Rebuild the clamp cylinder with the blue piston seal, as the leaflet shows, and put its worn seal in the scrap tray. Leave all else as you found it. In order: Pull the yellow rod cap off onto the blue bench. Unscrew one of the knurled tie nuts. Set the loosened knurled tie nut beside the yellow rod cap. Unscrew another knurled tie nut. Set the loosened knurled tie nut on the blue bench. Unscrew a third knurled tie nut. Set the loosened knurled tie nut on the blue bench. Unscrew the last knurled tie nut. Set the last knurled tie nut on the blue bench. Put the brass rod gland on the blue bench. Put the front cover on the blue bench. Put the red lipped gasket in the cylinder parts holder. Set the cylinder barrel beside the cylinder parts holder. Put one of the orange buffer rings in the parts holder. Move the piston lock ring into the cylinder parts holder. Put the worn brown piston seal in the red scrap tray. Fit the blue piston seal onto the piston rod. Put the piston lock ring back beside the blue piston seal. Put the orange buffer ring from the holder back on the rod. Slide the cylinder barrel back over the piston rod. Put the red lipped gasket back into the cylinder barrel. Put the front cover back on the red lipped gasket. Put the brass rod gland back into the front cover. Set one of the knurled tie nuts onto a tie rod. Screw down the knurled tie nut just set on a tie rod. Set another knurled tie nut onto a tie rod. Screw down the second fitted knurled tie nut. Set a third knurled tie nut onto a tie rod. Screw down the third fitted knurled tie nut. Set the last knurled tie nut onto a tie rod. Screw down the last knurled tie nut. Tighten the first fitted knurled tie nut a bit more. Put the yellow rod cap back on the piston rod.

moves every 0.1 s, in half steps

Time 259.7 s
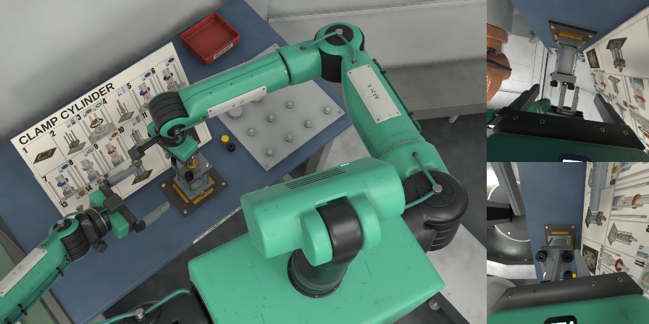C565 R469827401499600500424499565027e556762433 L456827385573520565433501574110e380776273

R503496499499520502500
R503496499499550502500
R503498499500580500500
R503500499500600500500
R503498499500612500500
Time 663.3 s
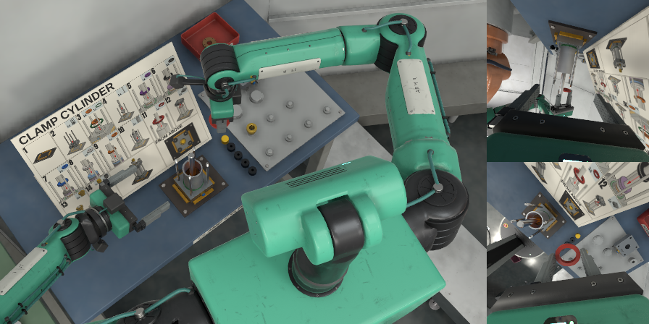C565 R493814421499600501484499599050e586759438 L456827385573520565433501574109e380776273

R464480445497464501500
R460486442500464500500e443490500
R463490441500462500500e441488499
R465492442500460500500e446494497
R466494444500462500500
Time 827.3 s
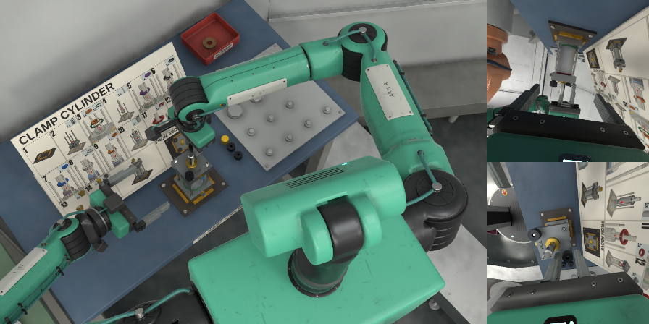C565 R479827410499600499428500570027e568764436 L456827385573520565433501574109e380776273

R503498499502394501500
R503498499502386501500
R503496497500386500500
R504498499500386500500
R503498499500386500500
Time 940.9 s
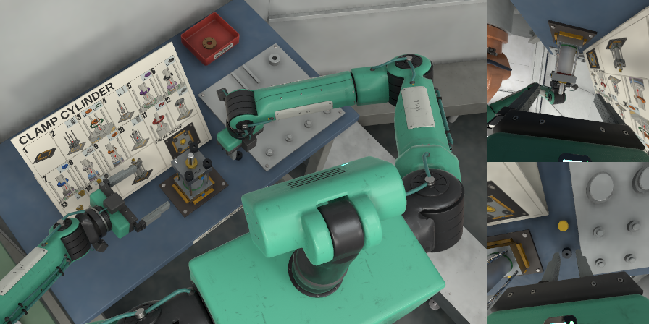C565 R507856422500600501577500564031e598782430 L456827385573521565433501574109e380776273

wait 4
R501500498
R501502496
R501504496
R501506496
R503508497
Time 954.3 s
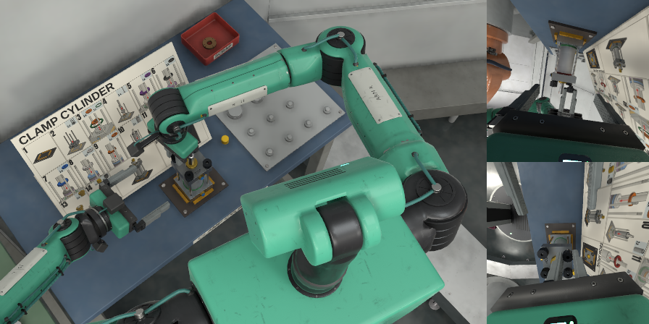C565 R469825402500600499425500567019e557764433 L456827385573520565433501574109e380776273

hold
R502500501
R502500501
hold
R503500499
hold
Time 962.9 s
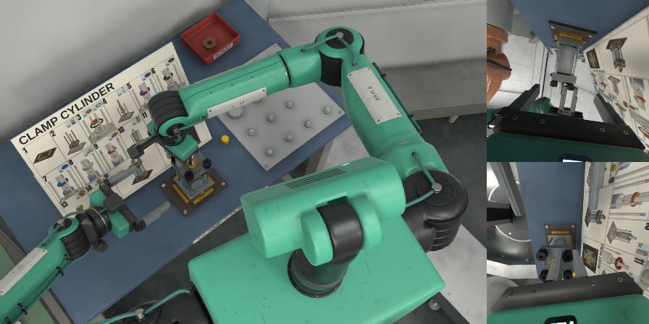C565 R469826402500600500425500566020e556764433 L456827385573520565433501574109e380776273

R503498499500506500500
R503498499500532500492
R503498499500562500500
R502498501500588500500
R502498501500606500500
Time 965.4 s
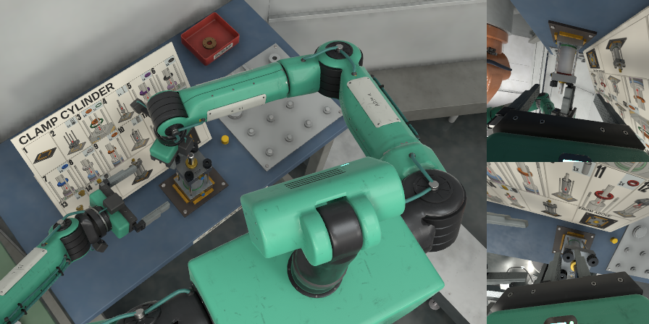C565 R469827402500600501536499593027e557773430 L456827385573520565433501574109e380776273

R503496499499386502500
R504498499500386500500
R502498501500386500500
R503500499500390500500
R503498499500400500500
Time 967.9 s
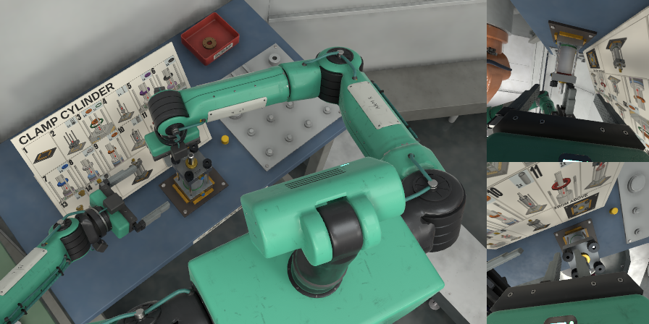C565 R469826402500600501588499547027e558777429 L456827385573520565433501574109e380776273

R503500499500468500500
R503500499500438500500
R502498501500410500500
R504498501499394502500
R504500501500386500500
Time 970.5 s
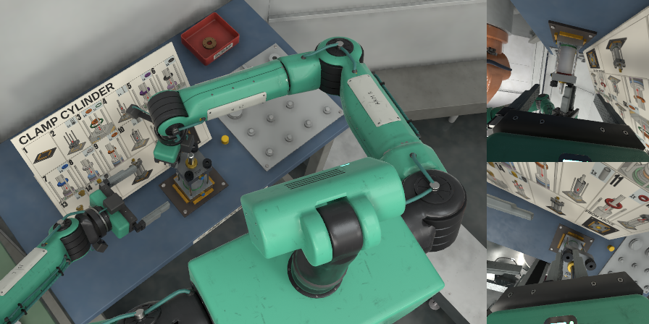C565 R469827402500600500538499593020e557772431 L456827385573520565433501574109e380776273

R500498500502610501500
R502496501501600503500
R503496499501564503500
R503496499500524500500
R503496499500504500500
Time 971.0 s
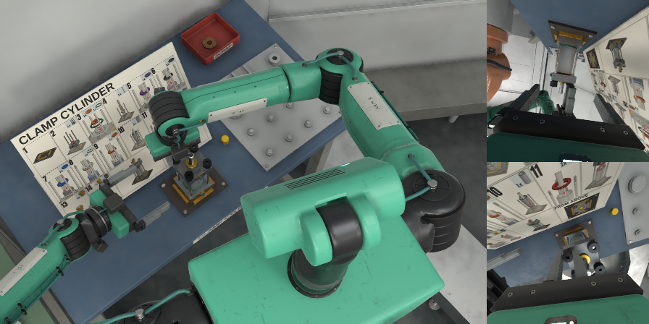C565 R469827402500600501588499547020e558777429 L456827385573520565433501574109e380776273

hold
hold
R502496501500500500515
R502496501500500500507
R503498499500494500500
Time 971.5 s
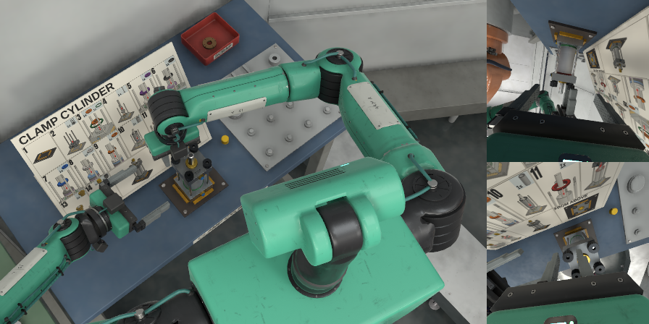C565 R469826402501600501588499547027e558777429 L456827385573520565433501574109e380776273

R503500497500468500500
R503500497500438500500
R503498499500412500500
R503498499499394502500
R504498499499386502500
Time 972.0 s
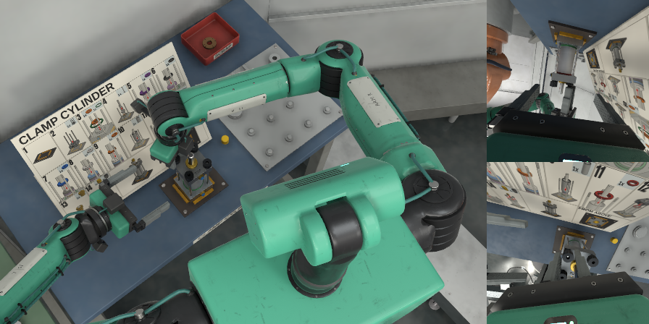C565 R469827402500600501536499593027e557773431 L456827385573520565433501574109e380776273

R504496499500386500500
R504498499500386500500
R503498499500386500500
R503498499498388499500
R502496501498400499500
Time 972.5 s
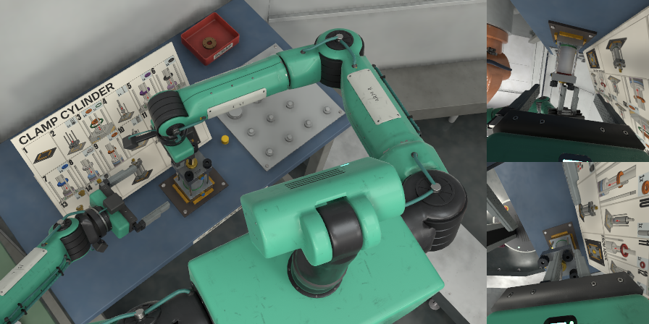C565 R469827402500600500439500579027e557766432 L456827385573520565433501574109e380776273

R502498501500438500500
hold
hold
R503498499499500502490
hold
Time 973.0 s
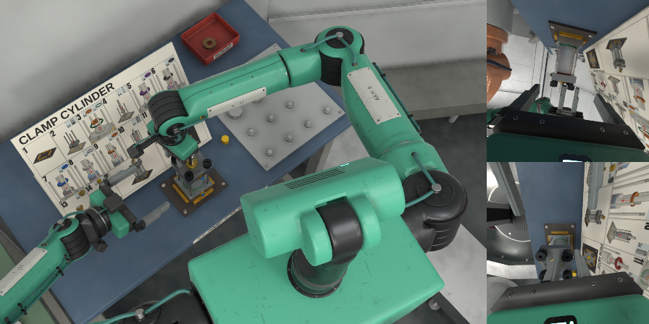C565 R469827402499600500425500566020e557764433 L456827385573520565433501574109e380776273

R504498499500500500500
hold
R502498501500506500500
R502498501500532500496
R502498501500562500500
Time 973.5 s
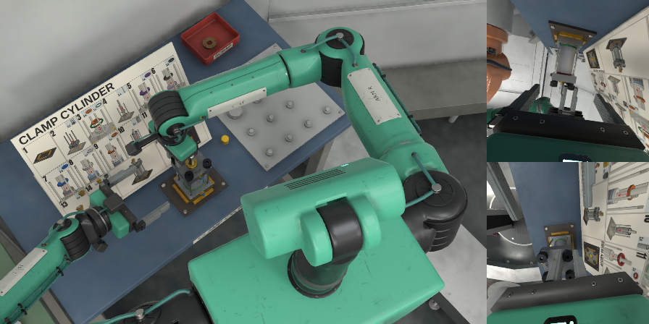C565 R469827402500600500436500577020e557765433 L456827385573520565433501574109e380776273

R502498501500590500500
R502498501500606500500
R502498501502614501500
R503498499502614501500
R503498499502614501500
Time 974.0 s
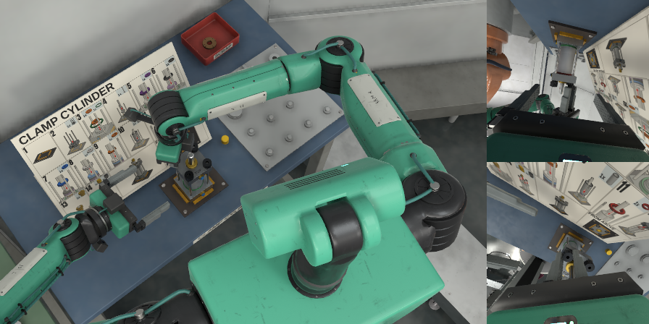C565 R469827402500600501528499596020e557770431 L456827385573520565433501574109e380776273

R502498501500614500500
R502498501500610500500
R502498501502600501514
R502498501502562501507
hold
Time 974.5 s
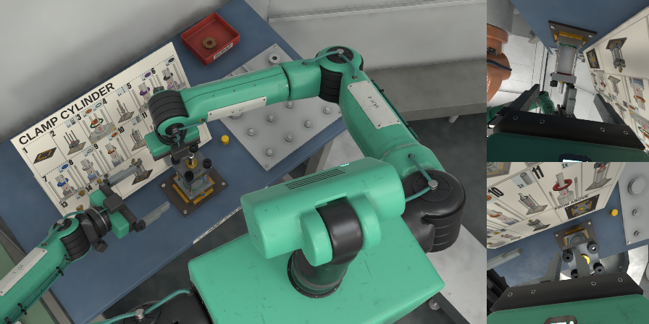C565 R469827402500600501588499548027e558776429 L456827385573520565433501574109e380776273

hold
R503500497500494500500
R503498497500470500500
R503498499500438500500
R503498499499410502500
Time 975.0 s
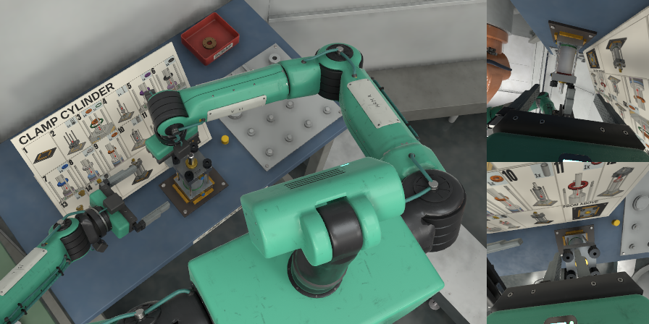C565 R469827402500600501569499572027e557775430 L456827385573520565433501574109e380776273

R503500499500394500500
R503500499500388500500
R503498499500386500500
R504496501500386500500
R504496499498386499500
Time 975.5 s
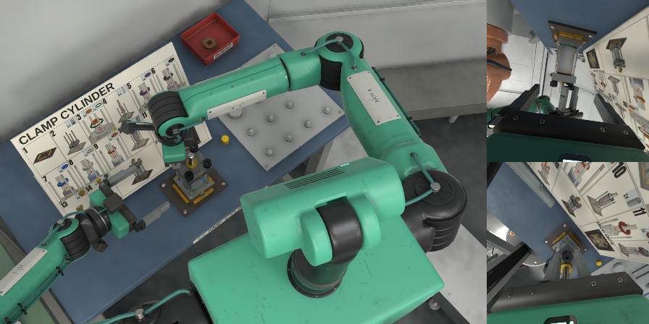C565 R469827402500600501474499597027e557768432 L456827385573520565433501574109e380776273

R503498499498390499500
R503498499500400500500
R503498499499438502500
hold
R503498499500496500500
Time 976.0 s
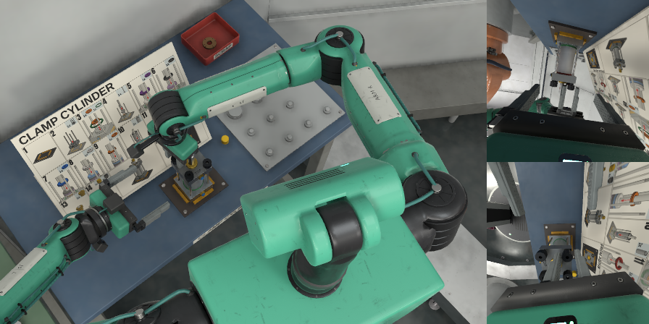C565 R469827402499600500425500567027e557764433 L456827385573520565433501574109e380776273

R503498499500500500490
hold
hold
R502500501500500500500
R502500501500506500496
R502498501500532500500
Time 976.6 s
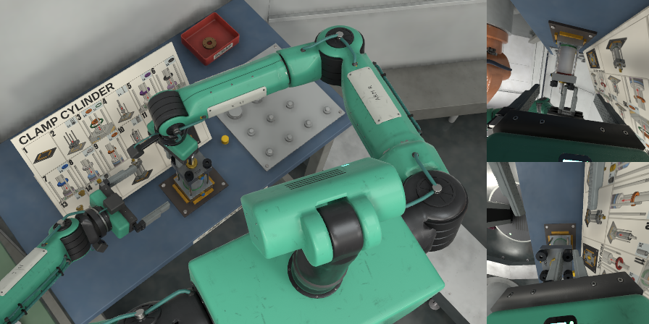C565 R469827402500600500426500568020e556764433 L456827385573520565433501574109e380776273

R502498501500562500500
R502500501500588500500
R502500501502606501500
R503500499502614501500
R503500499502614501500
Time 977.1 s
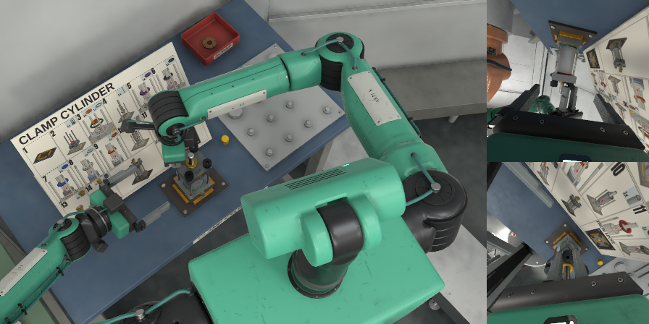C565 R469827402500600500497500600020e557768432 L456827385573520565433501574109e380776273

R502498501500614500500
R503498499500614500500e502534488
R503498499502610501500
R503498499502600501500
R503498499500562500500
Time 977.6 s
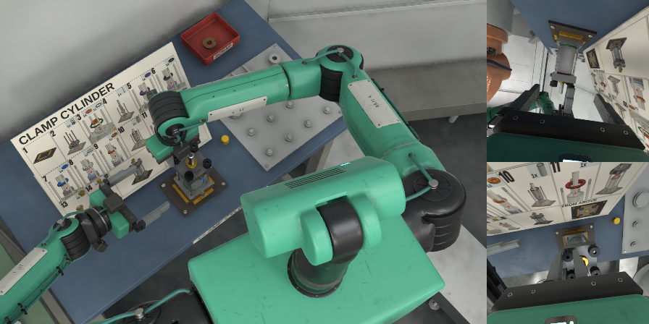C565 R469827402500600501583499556020e558776429 L456827385573520565433501574109e380776273

R503498499500524500500
hold
hold
R503498499500500500514
R503498499500500500507
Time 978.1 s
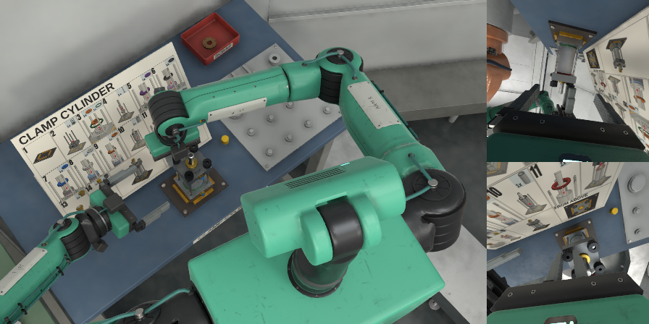C565 R469827402500600501588499547024e558777429 L456827385573520565433501574109e380776273

hold
hold
R503498499500494500500
R503498499500468500500
R503498499500438500500
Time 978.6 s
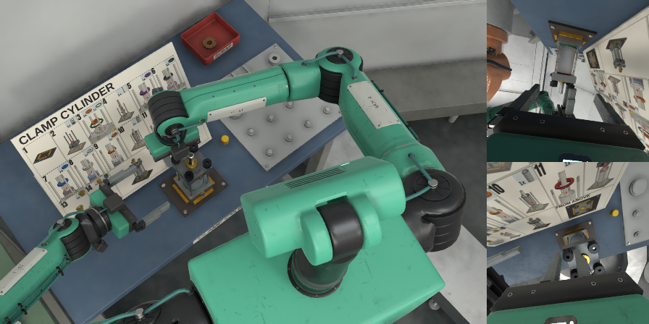C565 R469827402501600501583499555027e557776429 L456827385573520565433501574109e380776273

R503498499499412502500
R502498501499394502500
R504498501500386500500
R504498501500386500500
R503498499500386500500
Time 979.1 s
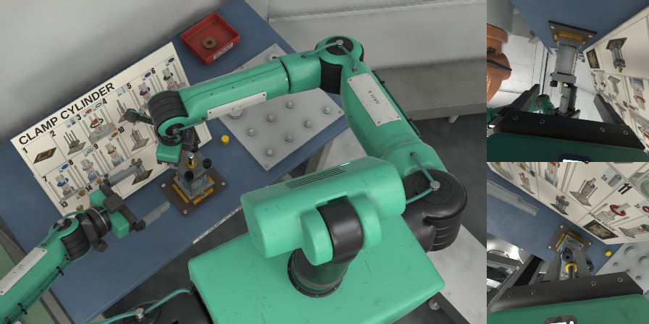C565 R469827402500600501505499600027e557769431 L456827385573520565433501574109e380776273

R503498499500386500500
R503498499498390499500
R503498499497400501500
R503498499499438502500
R504498499500476500500
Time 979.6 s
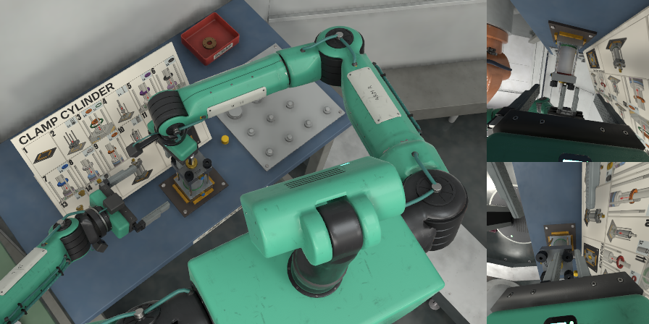C565 R469827402499600500426500568027e557764433 L456827385573520565433501574109e380776273

hold
R503498499500500500490
hold
hold
hold
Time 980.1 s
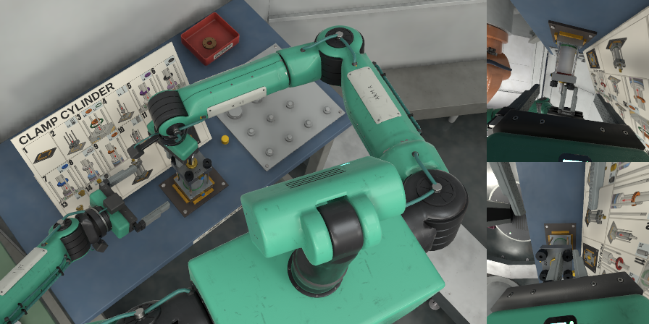C565 R469827402500600500425500566020e556764433 L456827385573520565433501574109e380776273

R503498499500506500496
R502498501500532500500
R502496501500562500500
R502498501502588501500
R502498501502606501500
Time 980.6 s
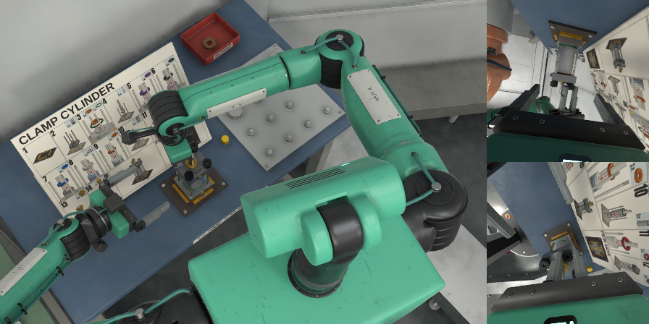C565 R469827402500600500466500594020e557766432 L456827385573520565433501574109e380776273

R502498501502614501500
R502498501501614503500
R502498501502614501500
R502498501502614501500
R502498501500610500500
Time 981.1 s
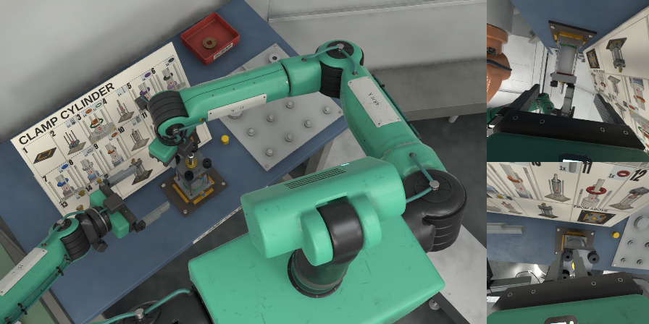C565 R469827402500600501564499577020e557773431 L456827385573520565433501574109e380776273

R502496501502600501515
R502496501502564501507
R503498499500524500500
hold
R503498497500494500500
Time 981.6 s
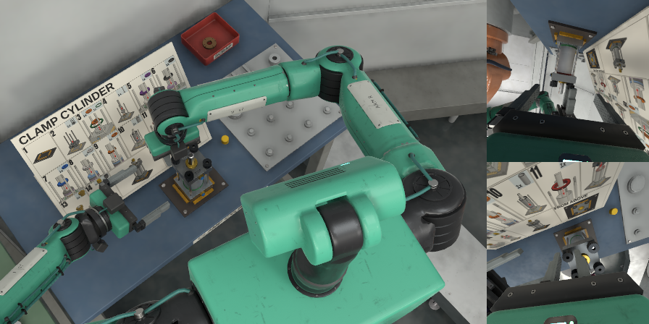C565 R469827402501600501588499548027e558776429 L456827385573520565433501574109e380776273

R503498497500468500500
R503498499499438502500
R503498499499412502500
R504498499500394500500
R503498499500388500500
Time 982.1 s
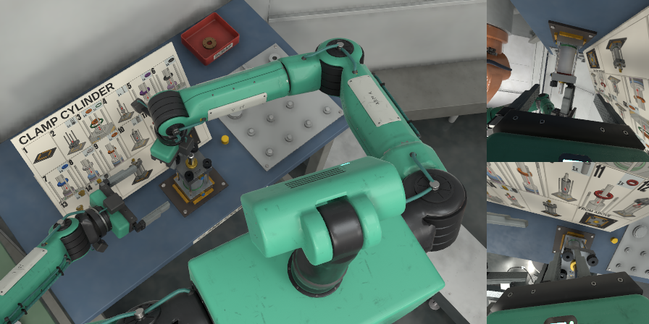C565 R469827402500600501536499593027e557771431 L456827385573520565433501574109e380776273

R503500499500386500500
R503500499500386500500
R503498499500386500500
R502498501497390501500
R502498501498400499500
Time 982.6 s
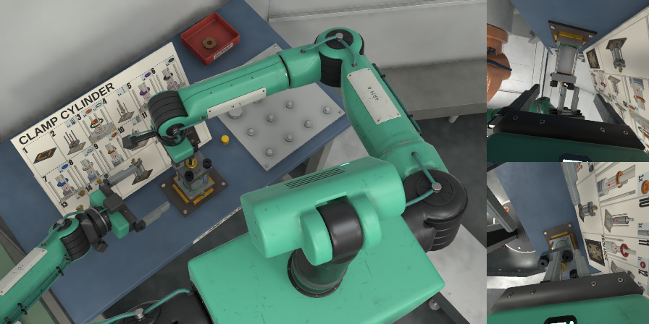C565 R469827402500600500439500579027e557765433 L456827385573520565433501574109e380776273

R504498499500436500500
hold
hold
R503498499500500500490
hold
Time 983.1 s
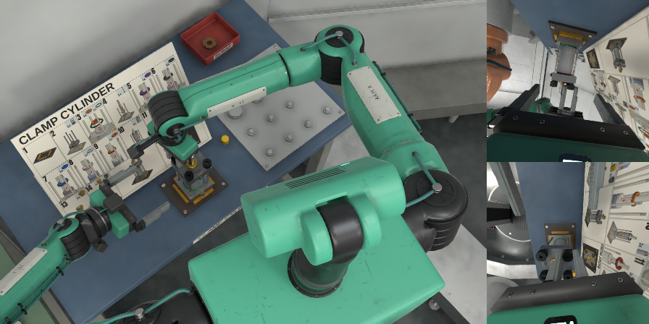C565 R469827402500600500425500566020e556763433 L456827385573520565433501574109e380776273

hold
hold
R503498499500506500496
R503498499500532500500
R503498499500562500500
R503498499500588500500
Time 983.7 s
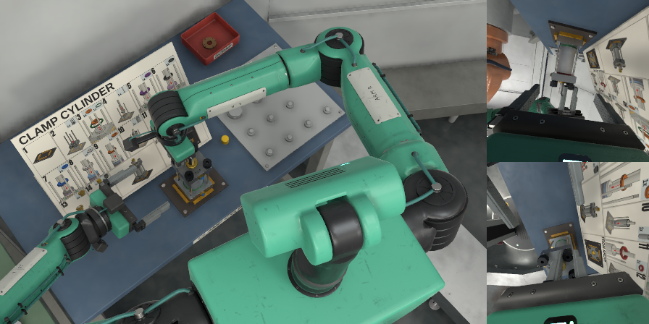C565 R469827402500600500449500586020e556765433 L456827385573520565433501574109e380776273

R503498499500606500500
R503498499500614500500
R501496498502614501500
R501496498502614501500
R501496498501614503500
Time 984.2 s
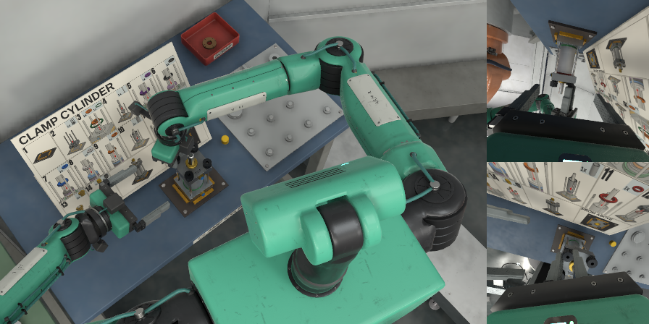C565 R469827402500600501547499588020e557771431 L456827385573521565433501574109e380776273

R501498498501610503500
R503498499500600500500e501532490
R503498499500564500500
hold
hold
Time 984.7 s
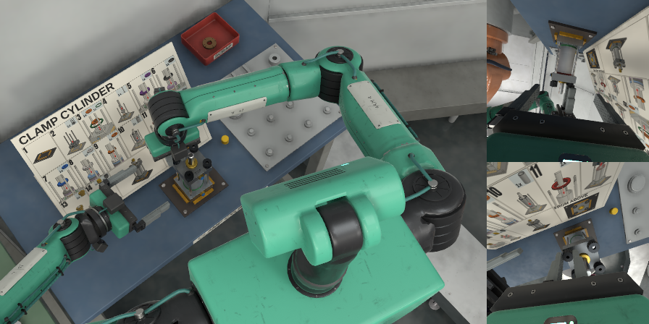C565 R469827402501600501588499547020e558776429 L456827385573520565433501574109e380776273

hold
R503498499500500500515
R503498499500500500507
hold
R503498499
R503498499500482500500
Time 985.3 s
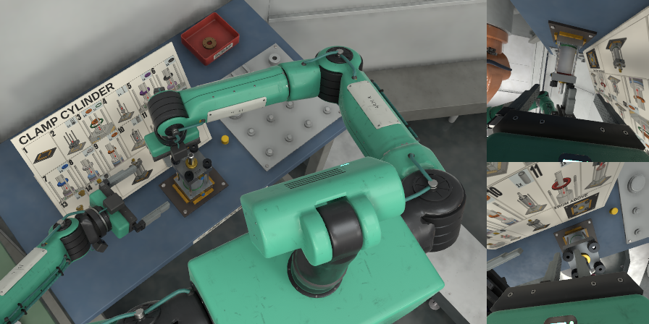C565 R469827402501600501588499547027e558776429 L456827385573520565433501574109e380776273

R503498499500454500500
R502498501499424502500
R502498501499402502500
R504498499500390500500
R503498499500386500500
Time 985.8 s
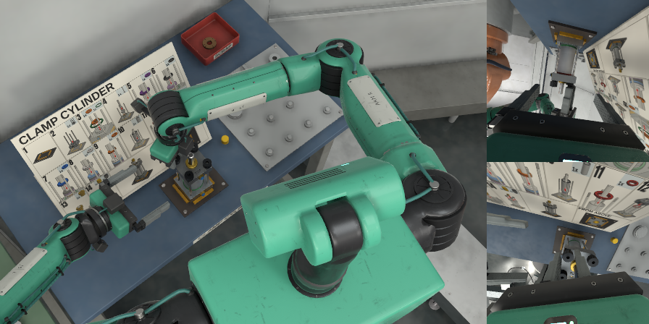C565 R469827402500600501536499593027e557771431 L456827385573520565433501574109e380776273

R503498499500386500500
R503498499500384500500
R503498499500388500500
R502498501498390499500
R502498501498418499500
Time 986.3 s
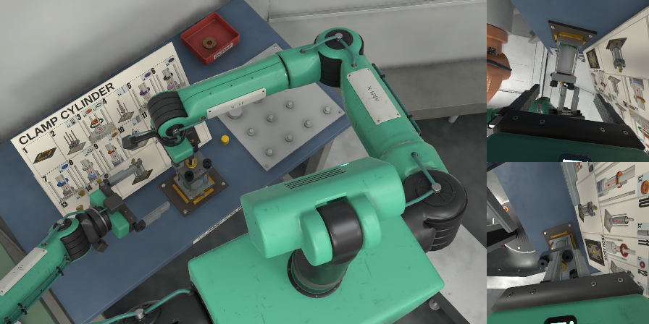C565 R469827402500600500439500579027e556764433 L456827385573520565433501574109e380776273

R502498501499458502500
R503498499
hold
R504498499500502500490
hold
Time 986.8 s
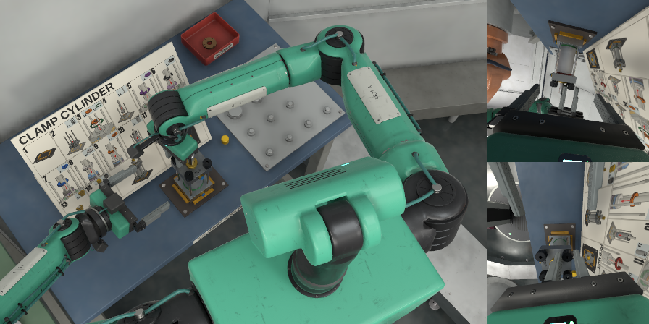C565 R469827402499600500425500567021e556764433 L456827385573520565433501574109e380776273

R502498501500500500500
R502498501
R502498501500516500496
R502498501500546500500
R502498501500578500500
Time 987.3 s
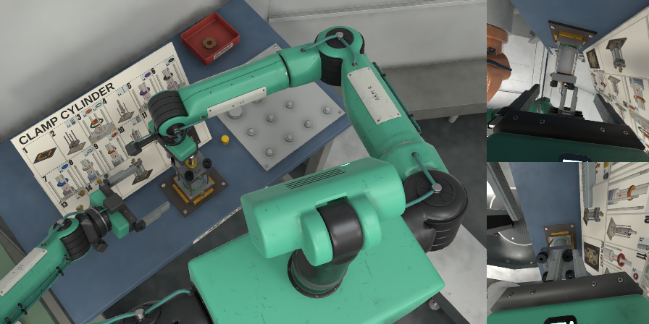C565 R469827402500600500436500577020e557764433 L456827385573520565433501574109e380776273

R504498501502600501500
R504498501502610501500
R502498501500614500500
R502498501500614500500
R502498501502614501500
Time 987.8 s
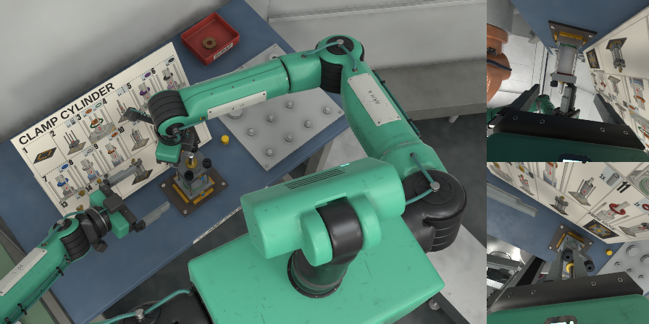C565 R469827402500600500528500596020e557770431 L456827385573520565433501574109e380776273

R502498501502612501500
R502498501500610500500
R503498499500584500514
R503498499502542501507
hold
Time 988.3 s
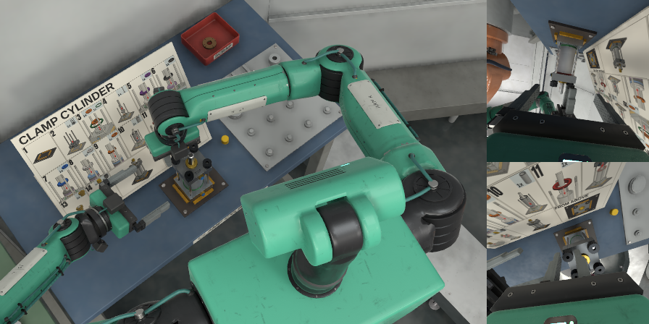C565 R469827402500600501588499547027e558776430 L456827385573520565433501574109e380776273

R501498498500500500500
R503498499500482500500
R503496499500452500500
R505498497500424500500
R505498497500402500500
